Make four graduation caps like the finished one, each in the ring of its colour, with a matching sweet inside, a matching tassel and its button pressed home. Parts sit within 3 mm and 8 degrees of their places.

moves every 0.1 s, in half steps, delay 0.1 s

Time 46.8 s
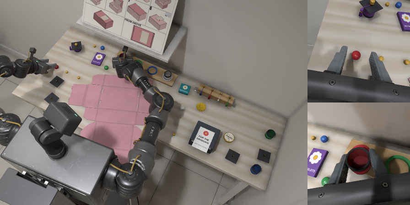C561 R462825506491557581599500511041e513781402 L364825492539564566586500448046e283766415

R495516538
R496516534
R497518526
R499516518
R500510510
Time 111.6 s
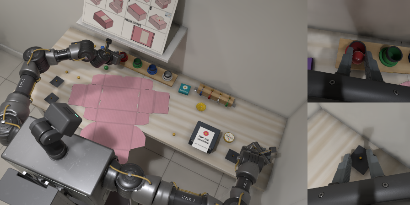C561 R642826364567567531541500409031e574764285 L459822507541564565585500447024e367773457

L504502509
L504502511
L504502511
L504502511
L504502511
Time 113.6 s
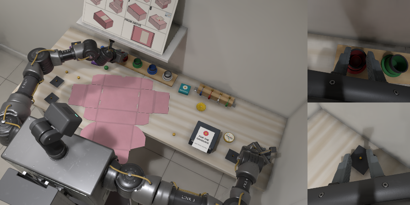C561 R642826364567567531541500409031e574764285 L462826513540564565585500447032e372775456

hold
L496494497
L493488493
L487480483
L481478474500500500504
L470484468
L458496465
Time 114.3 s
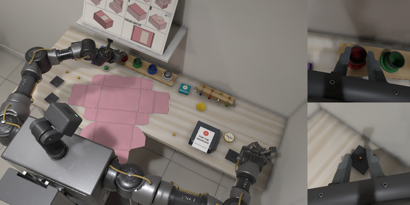C561 R642826364567567531541500409031e574764285 L459822509540564565585500447036e367773457

L448506465
L443508469
L441508470
L443510469500500500505
L449516470
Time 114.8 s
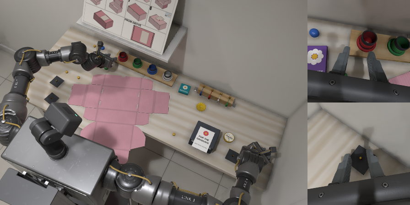C561 R642826364567567531541500409031e574764285 L445823500540564565585500447036e352775456

L454522475500500500504
L468532484
L483538493
L494534497
L498522500
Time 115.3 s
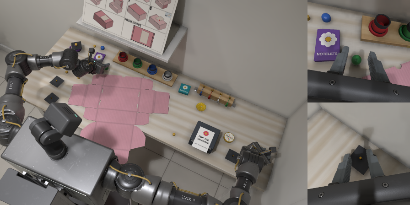C561 R642826364567567531541500409031e574764285 L437830496540564565585500447040e345780454

L500510500
hold
hold
hold
L500500500500500500503
L500502500
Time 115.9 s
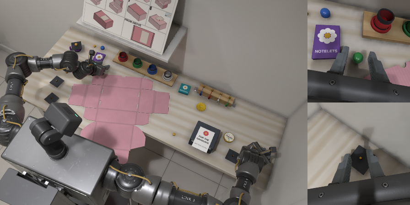C561 R642826364567567531541500409031e574764285 L437832496540564565585500447040e344781454

L502506500500502500496
L504510503500502502496
L504512503
L506512503
L504512501500500498496
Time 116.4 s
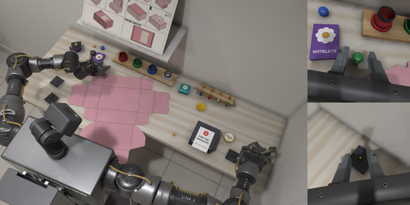C561 R642826364567567531541500409031e574764285 L438834496540565565585501447039e345781454

L502510500
L500510502
L500510502
L500510500
L500508500
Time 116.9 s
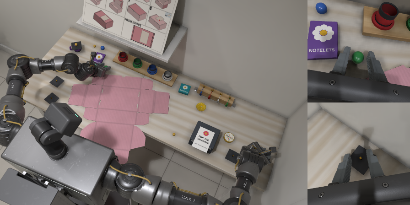C561 R642826364567567531541500409031e574764285 L438837497541564565585500447035e345784453

hold
hold
hold
L500500498500500500496
hold
L500500500
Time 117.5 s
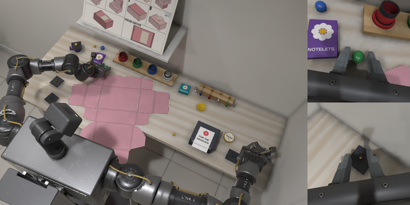C561 R642826364567567531541500409031e574764285 L438838496541564565585500447032e345784453

L500500500500500500496
hold
L500500500500500500496
hold
L500500500500500500496
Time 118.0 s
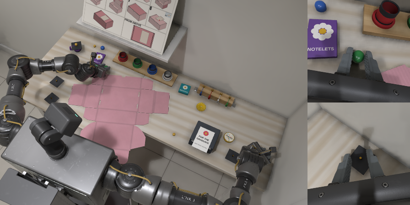C561 R642826364567567531541500409031e574764285 L438838497541564565585500447024e345784453

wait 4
L500492500
L500480500
L498460500e507470507
L502446498
L517440497
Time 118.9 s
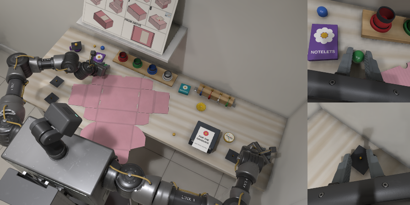C561 R642827364567567531541500409031e574764285 L438833497541564565585500447024e345782454

L537446499498502502500
L559464499500506502500
L579482501500508500500
L587492501500508500500
L587494501500508500500
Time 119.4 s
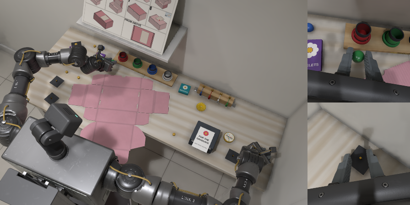C561 R642826364567567531541500409031e574765285 L452823496543565563582500443024e356775456

L584496498500510500500
L582496497500510498500
L576496496500508498500
L565498498500506500500
L549498499502504500500
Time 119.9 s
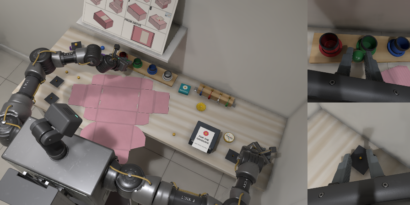C561 R642826364567567531541500409031e574765285 L474823496548565559578500437024e377774455

L533498500
L515500499500502498500
hold
hold
hold
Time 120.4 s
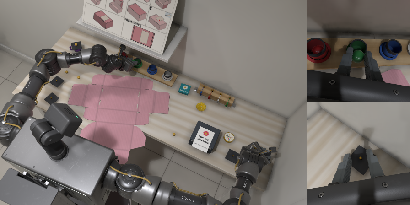C561 R642826364567567531541500409031e574765285 L478823496549564559577500436024e381775455

hold
L500500502
L501500504
L505500507
L509500508
L509500508
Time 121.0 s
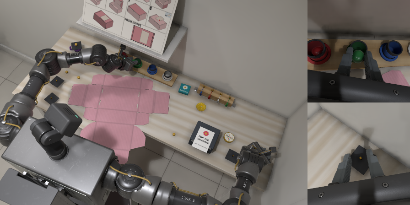C561 R642826364567567531541500409031e574765285 L479823497549564559577500436024e381775455

L509502508
L507502507
L506500509
L506500509
L506500509
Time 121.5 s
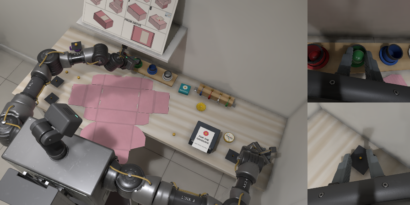C561 R642826364567567531541500409031e574765285 L481823499549564559577500436024e383774454

L507504507
L507504507
L507506507
L505506505
L505508505
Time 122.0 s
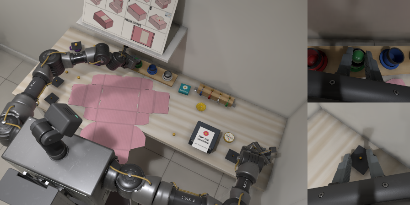C561 R642826364567567531541500409031e574765285 L483824501549564558577500436024e386775454

L503508505
L502508502
hold
hold
hold
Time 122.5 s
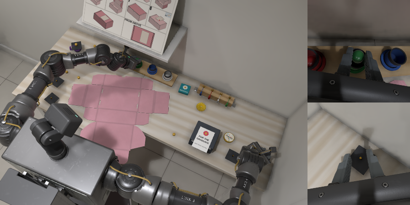C561 R642826364567567531541500409031e574765285 L484826502549564559577500436024e386776453

L500500500500500500514
L500500500500500500508
hold
L498500500500500500496
hold
hold
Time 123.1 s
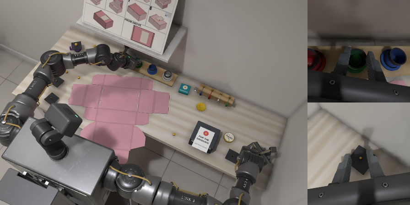C561 R642826364567567531541500409031e574765285 L484826502549564559577500436034e386776453

hold
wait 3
L497494495500500500503
L494488491500500500503
L482482488500498500503
L469480492500496500496
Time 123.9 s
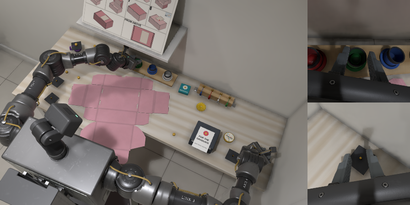C561 R642827364567567531541500409031e574765285 L482824500549564559577500436037e385775454

L453484511500490500500
L439494531500484500500
L433500540500480502500
L431502542500478502500
L431502540500478500500
